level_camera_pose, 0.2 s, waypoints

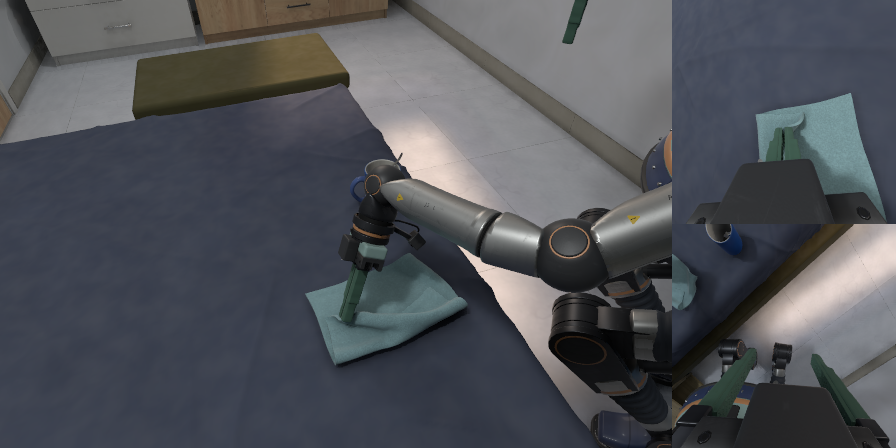R 430 310 854, -1 100 1, 48 0 88, 80. L -8 627 454, -30 84 -45, -28 37 88, 2. Camera 657, -3 68 73, 100 4 0
R607577464499600501548500588080 L498657363470584455472537588002

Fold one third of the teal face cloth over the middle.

R607577463 L497657365470585457463531587000
